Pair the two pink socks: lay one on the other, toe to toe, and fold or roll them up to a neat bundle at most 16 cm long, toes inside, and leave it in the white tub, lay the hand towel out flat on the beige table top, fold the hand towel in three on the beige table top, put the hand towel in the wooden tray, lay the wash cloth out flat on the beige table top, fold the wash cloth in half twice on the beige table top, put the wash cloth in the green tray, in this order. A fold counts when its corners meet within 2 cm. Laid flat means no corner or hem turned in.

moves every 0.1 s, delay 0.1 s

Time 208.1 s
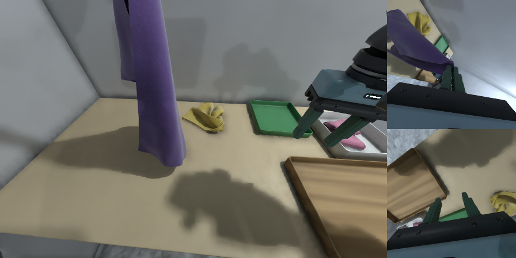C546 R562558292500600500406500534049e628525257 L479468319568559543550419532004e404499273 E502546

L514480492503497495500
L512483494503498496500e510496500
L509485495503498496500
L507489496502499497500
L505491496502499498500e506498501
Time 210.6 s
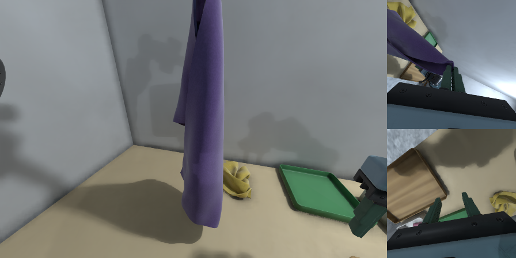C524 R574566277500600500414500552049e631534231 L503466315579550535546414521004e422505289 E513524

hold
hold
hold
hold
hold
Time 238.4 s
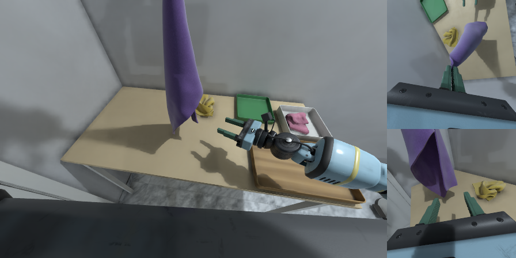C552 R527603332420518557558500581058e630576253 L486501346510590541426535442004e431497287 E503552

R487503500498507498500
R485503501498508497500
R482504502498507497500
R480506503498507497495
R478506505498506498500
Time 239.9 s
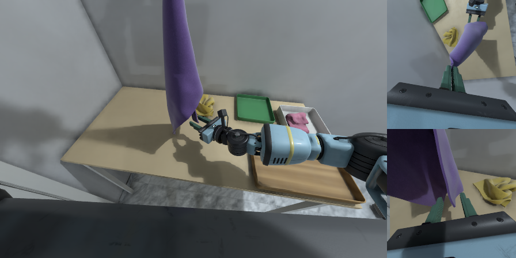C552 R500611345433526570572500569040e606573281 L486501346510590541426535442004e431497287 E503552

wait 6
R501500500
hold
hold
hold
R500498500500500500492
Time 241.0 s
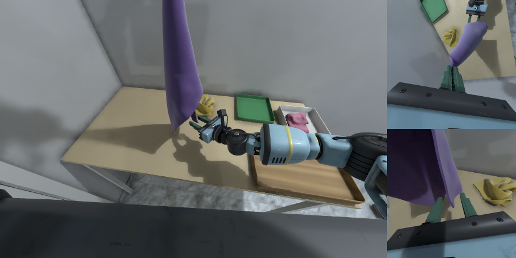C552 R500612345433526570572500569040e605573281 L486501346510590541426535442004e431497287 E503552

R500497501500500500482
R500497501
R500497501
R500498501
hold
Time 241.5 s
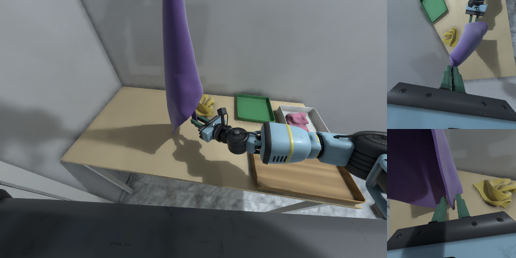C552 R500610346433526570572500569022e605572281 L486501346510590541426535442004e431497287 E503552

R500500500500500500490
hold
R500500500500500500488
hold
hold
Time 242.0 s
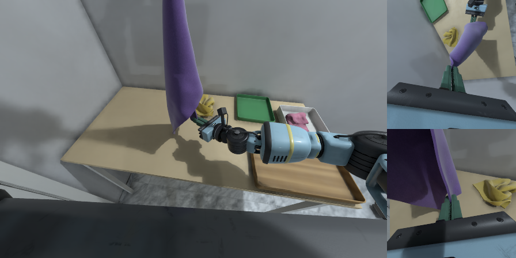C552 R500610346433526570572500569003e605572282 L486501346510590541426535442004e431497287 E503552

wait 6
R501499500500499500500 L500499501
R503498500500498501500 L499499501500502500500
R504498501500498501500 L498499501500503500500
R504499500500498501500 L497500502500503501500
R505498499500497502500 L497500502500504501500
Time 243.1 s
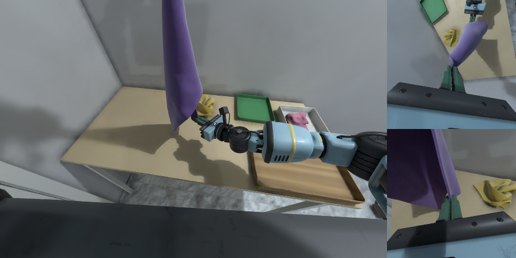C552 R501609346431525568571501571003e606572281 L486500346511590541425535444004e430497287 E503552

R507497500500496502500 L497500502501505502500
R509495500501495502500 L496500502501505502500
R509494500501494503500 L495500502501506502500
R510495501500494503500 L494500503501508502500
R512495501500494503500 L494500505501509503500
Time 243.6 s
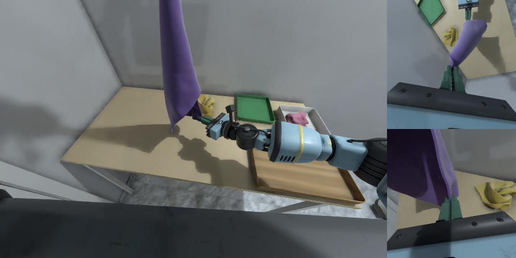C552 R505607346424522562564503577003e612574276 L484500348512590541418532453004e428498288 E503552

R514493501500493503500 L494500506501509503500
R515491501500492503500 L495500505502510504500
R515490501500492502500 L494500504502511504500
R515490502501493502500 L492501505502512504500
R515489502501492502500 L491501506502512504500
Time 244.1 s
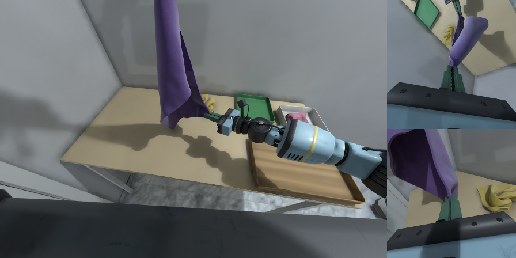C552 R513603347416518552553506584003e617578269 L480501350514590541408527471004e426499288 E503552

R516489502500492502500 L491502505502513504500
R516488502501493502500 L492502504502513504500
R515487502501494501500 L491503505502513505500
R515487502501494501500 L491503506503514505500
R515486501501494500500 L491504506503514504500
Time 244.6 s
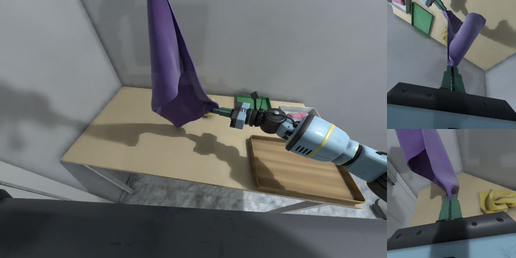C552 R521597348410515542543506590003e619578266 L476502353516590541402521493004e424500289 E503552

R515487501501495500500 L492504505502513504500
R514487501502496500500 L492504505502513504500
R514488502502496500500 L492504505503514505500
R513487502502497499500 L491504506503514505500
R512487502502498499500 L491504506503513504500
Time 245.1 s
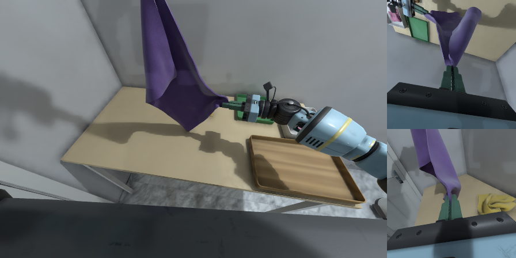C552 R529590349407514534535504594003e622575265 L471504356519589540403512520004e420503289 E503552

R511488502503498499500 L491505506503513504500
R511487502503499499500 L491506506503513504500
R512487502503500499500 L492507506503513504500
R511488502503500498500 L492508506503514504500
R510489503503500497500 L490508506503514504500
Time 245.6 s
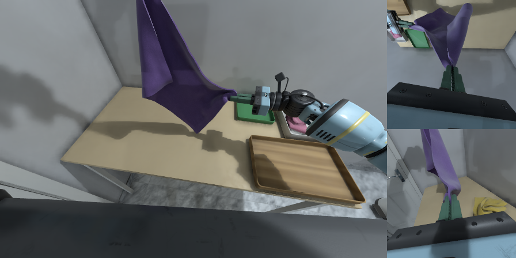C552 R536583350407514533533498594003e625571264 L466507359522589540410503544004e416506290 E503552

R510488503504501497500 L489509506503513504500
R510488502504502496500 L490510506503513505500
R509489501504502495500 L491511506503513505500
R509489502504503494500 L491510506504513504500
R508489502505503493500 L490510506504513504500
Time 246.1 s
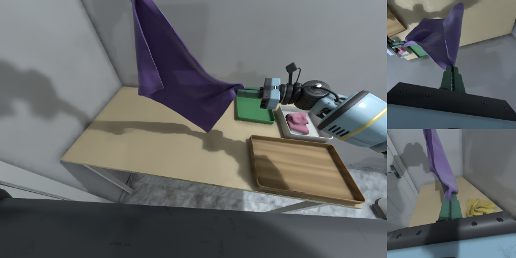C552 R542576351409519537535489593003e628565262 L461513363525589539426492567004e411511291 E503552

R507488503505503492500e506481497 L490511506503514504500
R507490503505504492500 L491512506503514504500
R507490503505504491500 L491514506504513504500
R507491503505505490500 L491515506504513504500
R506489503505505490500 L491515506504513504500
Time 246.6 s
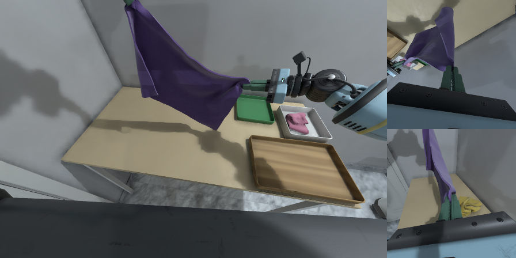C552 R546571353416529545539474589003e631555261 L455520367528588538447481583004e406516292 E503552

R505490503504505489500 L491516506504513504500
R505492503504505488500 L492516505503513504500
R505491503504505488500 L491516505503514504500
R505492503503505487500 L491516505504514503500
R503492503502505486500 L491517505504513503500
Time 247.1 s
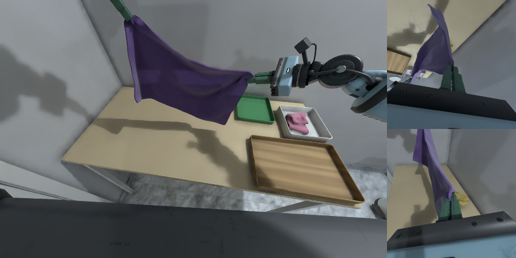C552 R548566355428542556540459582003e632543261 L451529370531588536471472592004e402522292 E503552

R502492503502506486500 L491517506504513504500
R502492504502506485500e494474504 L492518506504513504500
R503493505501505485500 L492519505504513504500
R502493505500505485500 L491520504504513504500
R501495504499505486500 L491521505504512503500
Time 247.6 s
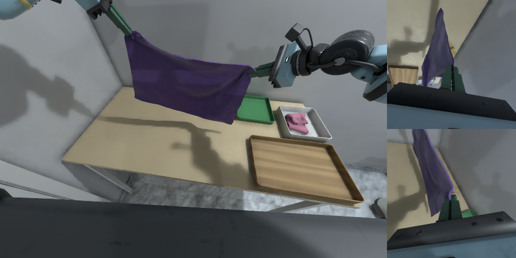C552 R550562357445556563535448577003e629534263 L446538373534587535494465593004e399527292 E503552

R500494503499504487500 L491519506504510503500
R500496503498504487500 L492519505503509503500
R499496503497503488500 L494518504503509502500
R498497503497503490500 L495516504503509502500
R498498503497503491500 L496513503503508502500
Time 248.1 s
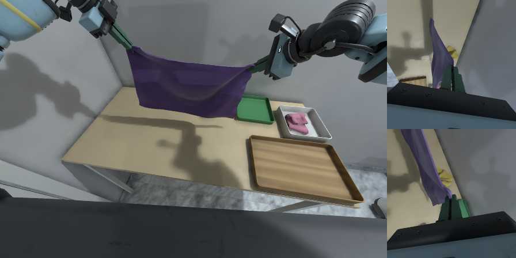C552 R550560359466569564528443577003e623525269 L442549375536587534515459590004e396533292 E503552

R499498502497502492500e488487507 L496512503502507502500
R499497501498501493500 L497511503502506502500
R499497501498501494500 L498510503502505501500
R499499501497501495500 L497509502502504501500
R499499501498501496500 L497505501501503501500
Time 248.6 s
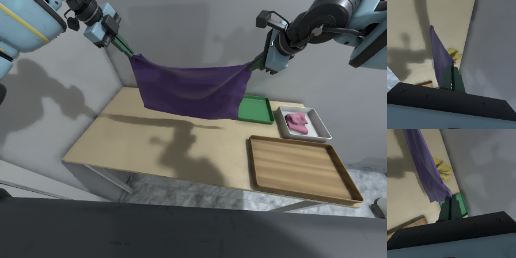C552 R549559360479576561523443579003e616520273 L440556377537587533528456585004e395537292 E503552

R500500500499501497500 L498504500501503501500
R500500500499500498500 L499503500
R499499500499500499500 L499502500
hold
hold
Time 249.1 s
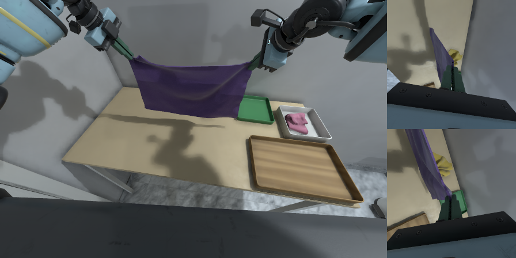C552 R548559360483579559521444580003e613518274 L439558378538587533531455584004e394538292 E503552

hold
hold
hold
hold
hold
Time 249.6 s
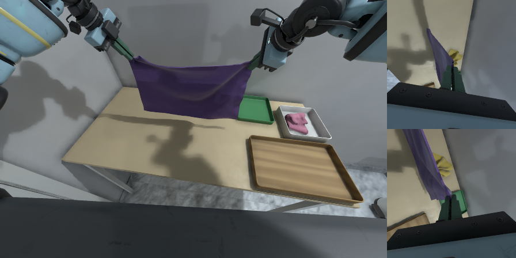C552 R548558360483579559521444580003e614518274 L439558378537587533531455584004e394538292 E503552

hold
hold
hold
L500500500500501500500
hold
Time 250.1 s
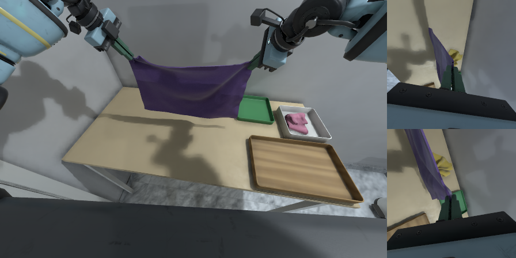C552 R548558360483579559521444580003e614518274 L439558378537587533531455584004e394538292 E503552

hold
hold
hold
hold
hold
hold
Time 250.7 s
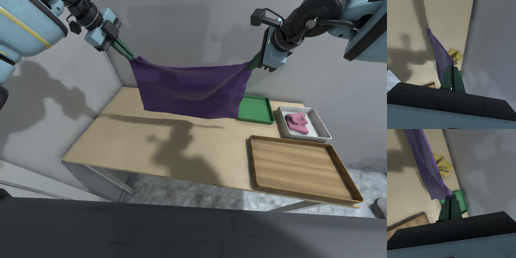C552 R549558360483579559521444580003e614518274 L439558378538587532532455583004e394538292 E503552

hold
hold
R500501501 L500501501
R501502503 L500502503
R501503505 L500504505500501500500
R501505506500500499500 L501505506501502501500
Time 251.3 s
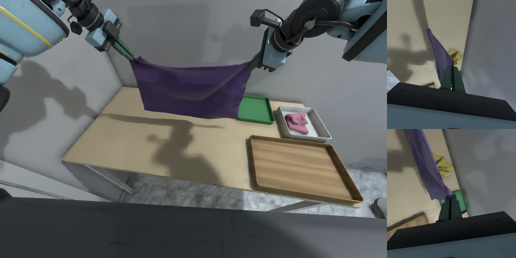C552 R549559361483579559521444580003e613518275 L439559378538587532532455583004e395539292 E503552

R502506508 L501506507501502501500
R502507509 L501507509500502501500
R502509510 L501509510500503501500
R502511510501500499500 L501511510501504501500
R502513509 L501513510501504502500
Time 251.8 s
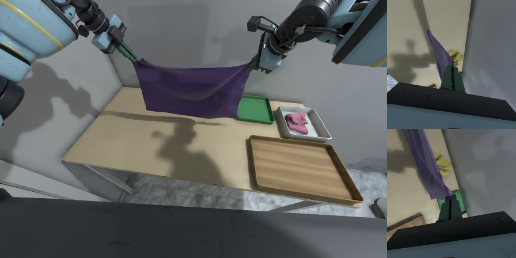C552 R550564366484579559521444580003e611521277 L440564383538587531538455581004e400539295 E503552

R502513508500500498500 L500514509501505502500
R501516505500500498500 L501516506501506502500
R500518502501501499500 L500518501501505502500
R498521495501501499500e501503500 L499521494501506502500
R498523488500500498500 L497522489501507502500
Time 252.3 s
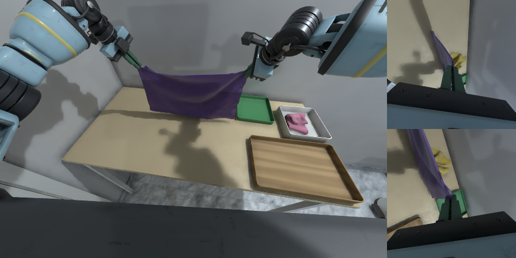C552 R550572369487579560521443579003e610524279 L440572386538588528546455577004e404542297 E503552

R498524484500500498500 L496523485501507502500
R498524483 L496521483501507502500
R498524482500500498500 L496523482501507502500
R498521482 L497521482501507502500
R498518482500501498500 L497519482500507502500
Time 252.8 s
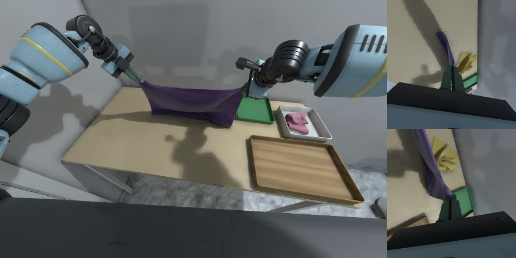C552 R549585360489579560519442579003e613526278 L438584377538589525558456569004e394550292 E503552

R498518481500501498500 L496518481500508502500
R497518480e503502498 L496519480501508502500
R497517480500500498500 L496519480501507501500
R497516480 L496517479501507501500
R497518479500500498500 L496517477501507502500
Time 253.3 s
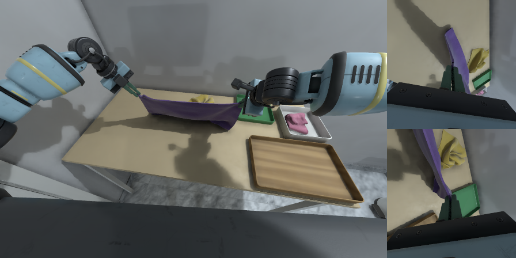C552 R547596348493579561518441579003e615530277 L436596365538590521569457558004e383556284 E503552

R497518477501501498500 L497516477501507502500
R497518476 L497517478500507502500
R496518478500500498500 L496517478500508502500
R496518479500500498500 L495516478501508502500e486502486
R496517478500501498500e498507503 L495516478501507501500
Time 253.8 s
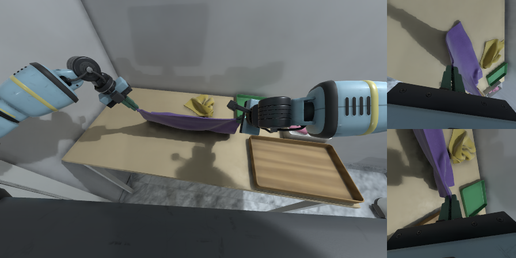C552 R545605335496579561517440578003e616535277 L434605352537591518578459547004e375559276 E503552

R498517477500501498500 L496516478501507501500
R497517478500500498500 L497516477501508502500
R497521478500500498500 L498520476500508502500
R496517478e495510506 L497516478501507502500
R496516475500500498500 L495516477501507502500
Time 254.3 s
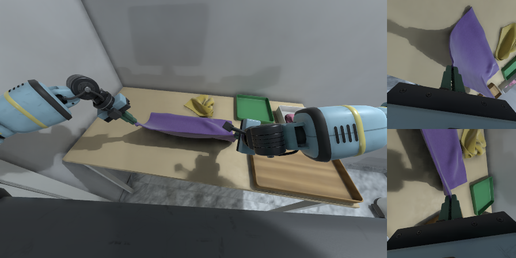C552 R544615323498579562516439578003e615541279 L432614340536592514585461535004e369561268 E503552

R496515474 L494517475501507501500
R496514475500501498500 L494516477502507501500
R497518475 L495519476501508502500
R496517477500501498500 L496517476500508502500e493498487
R497517479 L497516478501507502500
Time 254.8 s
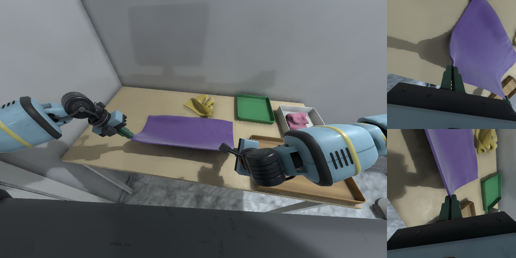C552 R542622310501579561516439578003e612546282 L430622328536593512590463523004e365562261 E503552

R497518480500500498500 L498516481501507501500
R498518483500500498500 L499518484500507501500
R497515487500500498500 L499516488501506501500
R498514491e491510505 L498516491501506501500
R498513494500500499500 L498514493501506501500
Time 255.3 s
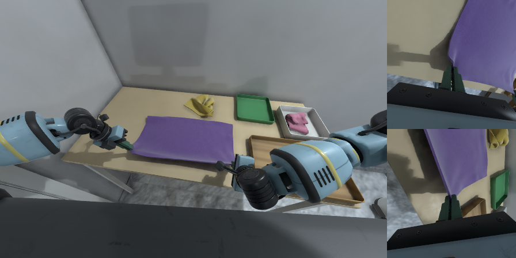C552 R541632301504579561514439578003e607556284 L429632319535593509593464511004e363563256 E503552

R498512495500500499500 L499513495501505501500
R498511495500500499500 L499511496500504501500
R499509496500500499500 L499510497500503501500
R500508497 L499508497501503501500
R500506498500500499500 L500506498
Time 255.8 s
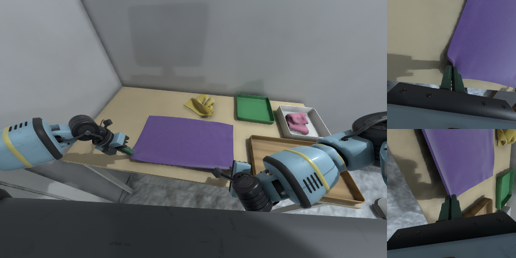C552 R540638299506579561514439578003e603562286 L429638316534594507594466502004e363565255 E503552

R500505498 L501505498500502500500
hold
R500502499 L500502499500501501500
hold
hold
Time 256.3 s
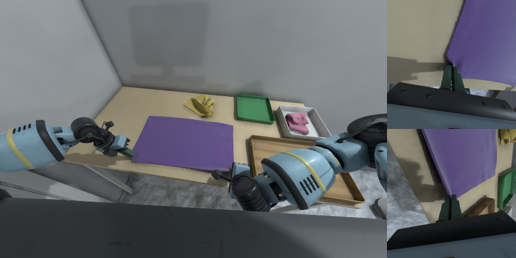C552 R540640298506579561514439578003e603563286 L429640316533594506594467500004e363565255 E503552

hold
R500498500500500500514 L498499500500500500510
R499497499500500500519 L495498500500500500522
R499498498 L493497500
R499499497500500500508 L493497500500500500522
R499498495 L492496500
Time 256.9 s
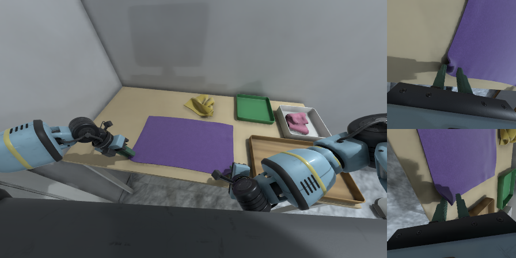C552 R540639297506579561514439578028e603563286 L427639316533594506594467500033e362564254 E503552

R499498493 L492495500
R499498491 L495495500
R499497490 L499496500
R499497494499500500500 L501496502
R499498497497500500500 L502495503500501501500
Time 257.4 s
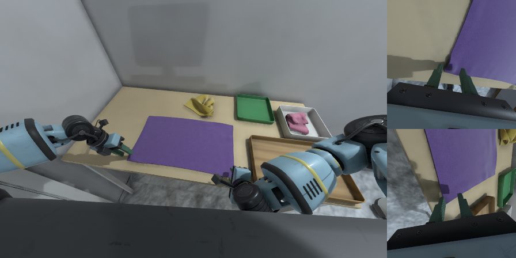C552 R539637294506579561514439578030e602564286 L424637316533594507594467500040e361563253 E503552

R499496499494498501500 L504493506500502503500
R499493500491497502500e510480497 L506489510500503505500
R500490500488496502500 L508485515500504506500
R500488500486495502505 L509484519500504507500
R499488499486494502500 L509483520499504507500
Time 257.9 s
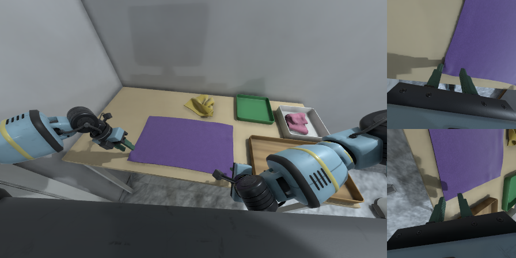C552 R539635293502586550511450586030e606557285 L427632321527596505596473496040e364563259 E503552

R499486500487493502500 L509481522500504507500
R499485501488492501500 L508483523500504507500
R498484502490491500500 L508487525500503507500
R496484503490490499500 L507489526499502506500e520494526
R495484504490489499500e497477501 L506489527499502506500
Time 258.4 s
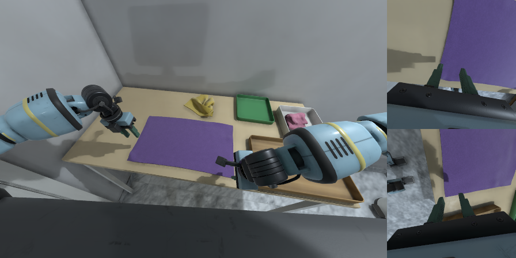C552 R538627293495596529499471596035e612545282 L431623333515599503598486489040e373563273 E503552

R494484505491488499500 L505488529500503506500
R493484506491488498504 L505489531500503505500
R492483507492487497500 L506489532500502505500
R492484507493485496500 L506492531499501505500
R493484507494485496500 L504493528500501504500
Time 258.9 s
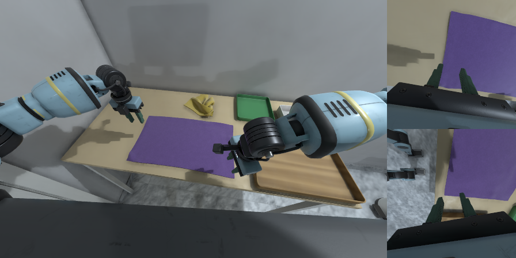C552 R534617296494599511476488596039e609533283 L434616349505600501599496485040e386559286 E503552

R494484507494486497500 L501495523500501503500
R494486506496487497500 L500497516
R494489505498489498500e488491504 L501499510
R495494503498493498500 L500500505
R497497502499496499500
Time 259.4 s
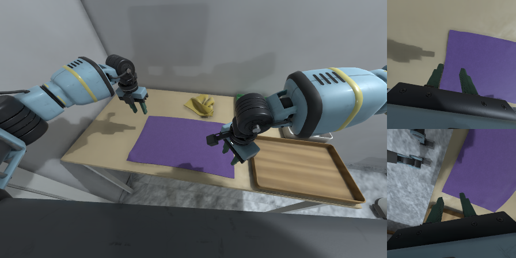C552 R530609299499600501451499587039e602528286 L435614360500600500599500484040e397557293 E503552

hold
hold
hold
R500501504500499500500 L502500498
R499502509500499499500 L505501495500502500500
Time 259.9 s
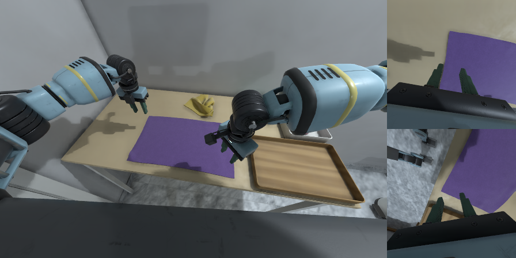C552 R530609300500600500448500586039e601528286 L436614360500600500599500484040e397558293 E503552

R497504516501498499500 L509502490500504500500
R496506524502497498500 L514503486500505500500
R496507532502495498500 L519505481500506500500
R495508537502494498500 L523506477499508500500
R493510539503494497500 L525507476499509500500
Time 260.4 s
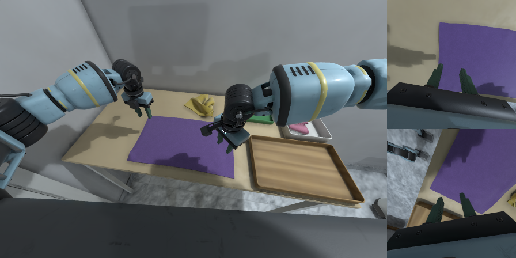C552 R528612315503600502442500582039e595531290 L444616351500600500596500473040e395559292 E503552

R492510540503494497500e476507511 L525508476500509500500
R492509540503494497500 L525507475500509500500
R493508541503494497500 L525506474500509500500
R494507540503494498500 L525506475500509500500
R494508540503494498500 L525508475499509500497
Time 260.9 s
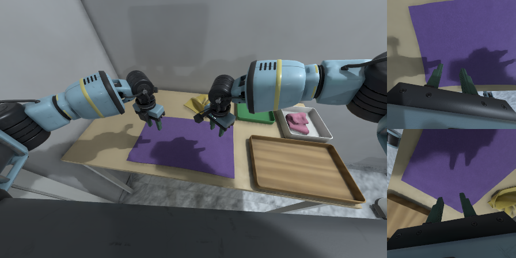C552 R524617336508599508433500575039e582536295 L458620337500600501590501457040e396562292 E503552

R492509540503494497500 L524507476499509500507
R491509540503494497500 L523506476500509500500
R491509540503494497500 L523506476500509500500e509501503
R492509540503494498500 L523505478500508499500
R493507535503495498500 L520503481500507499500
